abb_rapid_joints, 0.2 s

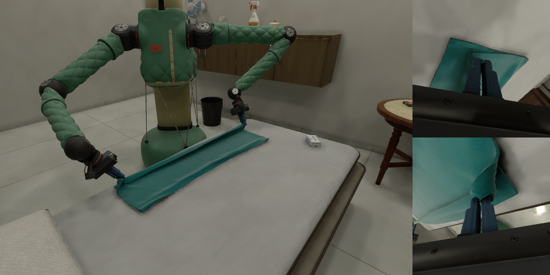R joints 60 35 -77 74 104 -73 -167, 835 -137 51, -24 52 -82, 19 -80 -57, 5. L joints 58 94 -123 142 -5 -64 47, 315 486 51, 47 25 -85, 52 70 50, 5. Torso joints 375. Camera 1639 199 614, -90 3 -44, 4 100 -2
T_ROB_R: MoveAbsJ [60.3,34.8,-77.2,73.6,103.9,-72.8,-166.5], vmax, fine, tool0;
T_ROB_R: g_MoveTo 4.7;
T_ROB_L: MoveAbsJ [58.0,94.1,-123.3,142.4,-5.4,-63.8,47.3], vmax, fine, tool0;
T_ROB_L: g_MoveTo 5.1;
Set_torso [375.0];

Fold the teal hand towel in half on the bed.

T_ROB_R: MoveAbsJ [60.2,34.9,-77.2,73.4,103.6,-72.7,-166.9], vmax, fine, tool0;
T_ROB_R: g_MoveTo 0.0;
T_ROB_L: MoveAbsJ [57.8,93.6,-123.6,142.1,-5.8,-64.6,47.9], vmax, fine, tool0;
T_ROB_L: g_MoveTo 5.2;
